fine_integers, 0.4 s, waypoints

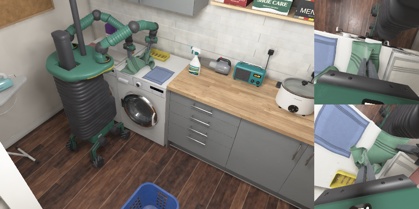R 545 -329 1057, 0 26 -97, -71 68 18, 6. L 408 -200 991, 0 3 -100, 0 100 3, 7. Base. Camera -1198 -1541 2205, 64 40 -66, 54 -84 1
54488,-32874,105653,-11566,27866,3660,618,40826,-20038,99073,69,-31380,-418,744,0,0,0

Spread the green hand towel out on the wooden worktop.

52856,-34274,108974,-13241,27520,2812,571,41397,-17006,103516,-2901,-31290,-285,808,-1,-13,1
